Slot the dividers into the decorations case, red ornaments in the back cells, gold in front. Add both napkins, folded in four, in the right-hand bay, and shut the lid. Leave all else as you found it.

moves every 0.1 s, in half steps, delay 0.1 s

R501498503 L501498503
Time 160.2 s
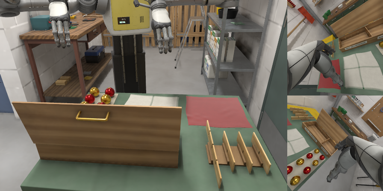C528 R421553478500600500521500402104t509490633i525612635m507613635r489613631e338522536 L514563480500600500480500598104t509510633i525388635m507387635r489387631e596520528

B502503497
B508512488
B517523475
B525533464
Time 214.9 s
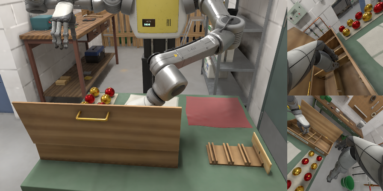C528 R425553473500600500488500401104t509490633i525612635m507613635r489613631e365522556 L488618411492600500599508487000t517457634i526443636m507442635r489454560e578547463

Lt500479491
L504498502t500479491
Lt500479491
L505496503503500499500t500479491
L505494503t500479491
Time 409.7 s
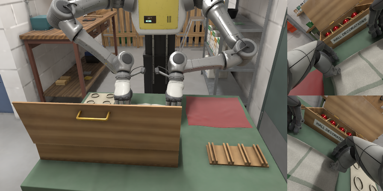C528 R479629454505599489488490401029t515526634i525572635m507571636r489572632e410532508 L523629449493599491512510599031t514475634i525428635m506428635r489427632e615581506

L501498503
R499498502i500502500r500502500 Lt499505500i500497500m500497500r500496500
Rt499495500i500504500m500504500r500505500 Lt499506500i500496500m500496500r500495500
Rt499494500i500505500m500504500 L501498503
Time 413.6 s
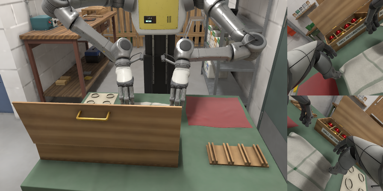C528 R482616461503600494512493401057t513514634i525588635m506587636r489588632e407518510 L531615452494600493522508597059t512487634i525412635m506412635r489411632e626572505

R517484510507466503500t500503500i500498500m500498500 L558474495504520495500
R517486510507466503500t500500499i500499500m500499500r500499500 L556474494504518495500
R517486510505464503500t500501500 L554474493504518495500
R517488510503464504500 L554474493504520495500e552438512
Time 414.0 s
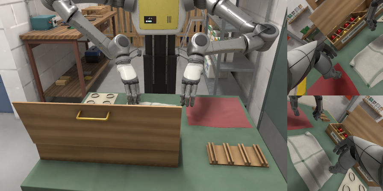C528 R486613463501600499537499407054t513516634i525586635m506586636r489587632e408511510 L543610451497600496536504593059t512487634i525412635m506412635r489411632e638561508

R517492510504464502500 L557474496504520497500
R517498510502464501500i500499500r500499500 L556474498504520497500i500501500
R518502509502464501500 L557476501504520497500i500500501r500501500
R518504509500466500500m500499500e519494489 L555476500504520497500t500499500i500501500m500501500
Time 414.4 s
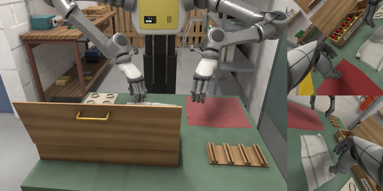C528 R490613464499600500560501420054t513516634i525586635m506586636r489586632e409508509 L555605450499600499549501587059t512487634i525412635m506412635r489411632e648548512

R519504507501466498500e519496489 L556478505501522498500t500496500i500502500
R520506510501464498500t500501500e516502490 L556478507500522500500t500499500i500501500r500501500
R520506510501464498500e516504490 L557480510500522500500t500496500i500502500m500501500
R518504509500464500500m500499500r500499499e513502491 L557478510500522500500t500491499i500505500m500503500r500502500
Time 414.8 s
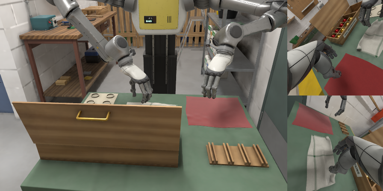C528 R494614466499600500579501438053t513517634i525585635m506585636r489586632e412507507 L567601451500600499563501578055t513485634i525413635m506412635r489412632e657537519

R518504509500464500500i500499500e522502486 L557478512502522501500t500499500i500501500m501500500
R521504508501464498500r500499500e522502486 L555478511502522501500t500495499i500503500m500502500r500502500
R519504507500466500500 L556480509501522498500t499504500i500499500
R518506509500466500500r500499500 L556480509501522498500t500502500m500502500r500502500
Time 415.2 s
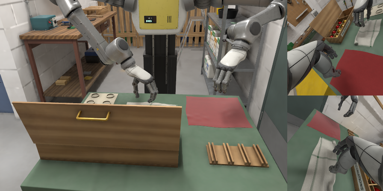C528 R499616467499600500592501461052t513517634i525585635m506584636r489585631e416507504 L579597453500600500575500566048t514480634i525417635m506415635r489414632e663524526

R518504509500464500500t500501500i500499500 L555478511500522500500
R516506508501466498500 L555480511500522500500i500501500m500501500
R514504507501472498500 L544486510501518498500i500501500
R509502504500480500500 L528488507503512499500
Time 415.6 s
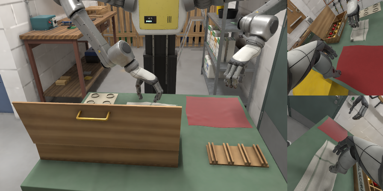C528 R503617468500600500599500484051t513518634i525584635m506584636r489584631e421508502 L591594454500600499584501554050t513482634i525417635m507416635r489415632e665515532

L513492504503506499500
R499498502
hold
R498498504500500500500 L496498503500500500500
hold
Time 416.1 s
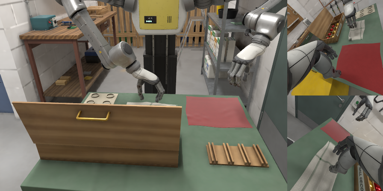C528 R503617468499600500599501488050t513518634i525584635m506584636r489584631e423508501 L592593454500600500585500552050t513482634i525417635m506416635r489415632e666514532

Rt500501500i500499500m500499500
R500504500501500498500
R498512499m500498500r500499500
R497520496502500496500t500504500i500498500
R498524495503500495500t500501500i500499500
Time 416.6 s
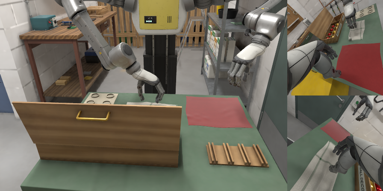C528 R503619468500600501599500488049t513518634i525583636m506583636r489584631e423511501 L592593454500600500585500552050t513482634i525417635m506416635r489415632e666514532

R498526495t500501500r500499500
R497528496500500496500
R500528500
R500526500
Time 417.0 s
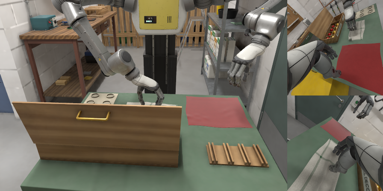C528 R503625467503600502599497488046t514520634i525582636m506582636r489583631e422518501 L592593454500600500585500552050t513482634i525417635m506416635r489415632e666514532

R499520502
R497514501
hold
hold
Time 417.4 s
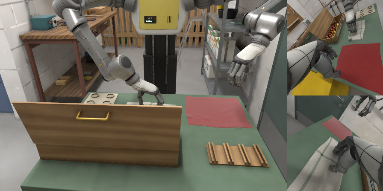C528 R504629466504600502599497488046t514520634i525582636m506582636r489583631e422522501 L592593454500600500585500552050t513482634i525417635m506416635r489415632e666514532

R498500504
hold
hold
hold
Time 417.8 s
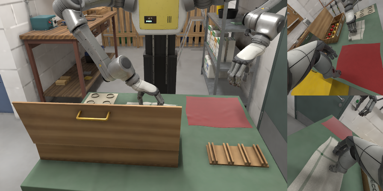C528 R504629466504600502599497488046t514520634i525582636m506582636r489583631e422522501 L592593454500600500585500552050t513482634i525417635m506416635r489415632e666514532

hold
R496498503
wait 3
R499500502
R499504502500502500500
R501508503
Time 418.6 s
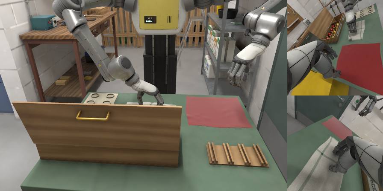C528 R503629466504600502599497488046t514520634i525582636m506582636r489583631e422522501 L592593454500600500585500552050t513482634i525417635m506416635r489415632e666514532

hold
hold
R498504504
Rt501503500i500496500m500496500r500497500
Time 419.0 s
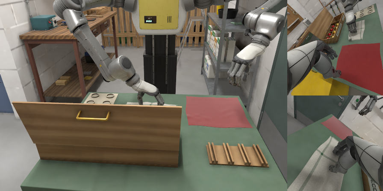C528 R504630466503600502599497487047t513519634i525582636m506582636r489583631e422522500 L592593455500600500585500552050t513482634i525417635m506416635r489415632e666514532

Rt501505500i500495500m500494500r500495500
R498502504i500495500
Ri500495500m500494500r500495500
R499502502t501505500i500495500m500494500r500495500
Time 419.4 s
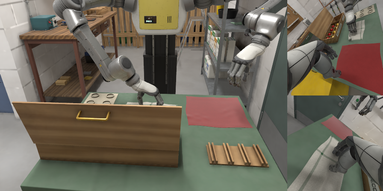C528 R503630466503600502599497487040t514521634i525577636m506577636r489579631e422522500 L592593454500600500585500552050t513482634i525417635m506416635r489415632e666515532

Ri500495500m500494500
Rt501505500i500494500m500494500r500495500
Rt501505500i500495500m500494500r500496500
Rt501505500i500494500m500494500r500496500
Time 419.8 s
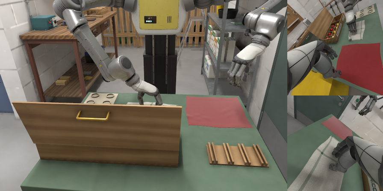C528 R503630466503600502599497487031t514524634i525571636m506570636r489573631e422522500 L592593454500600500585500552050t513482634i525417635m506416635r489415632e666514532

Rt501506500i500494500m500494500r500496500
Rt501506500i500494500m500494500r500496500
Rt501503500i500506500m500507500r500503500
hold
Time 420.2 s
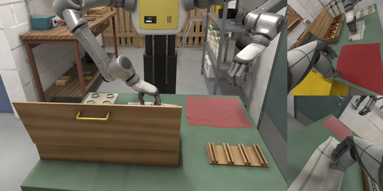C528 R503630466503600502599497487017t515529635i525563636m506562636r489567631e422522500 L592593454500600500585500552050t513482634i525417635m506416635r489415632e666514532

R498504504t501504500i500505500m500507500r500502500
hold
Rt500503500r500497500
Rt501510497i499494498m500495498r500494500
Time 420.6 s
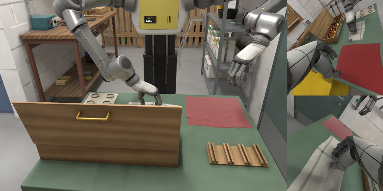C528 R503630466503600502599497487022t515531635i525570636m506570636r489570631e422522500 L592593455500600500585500552050t513482634i525417635m506416635r489415632e666514532

R501504503t501503500i500498500m500498500r500499500
Rt500503499m500499499r500498500
Rt501513496i499494498m500497499r500497500
R498504504t503526490i498485495m500492497r500495500
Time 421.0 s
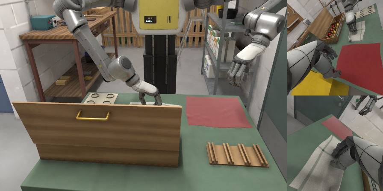C528 R504630466503600502599497487015t516536634i525567636m506568635r489567631e422522500 L592593454500600500585500552050t513482634i525417635m506416635r489415632e666514532

R498504504t503527489i498484494m500492497
Rt501516493i499490496
R497504501t499507497i499493497m500497499r500498500
Rt499502500i499495499m500499500r500498500
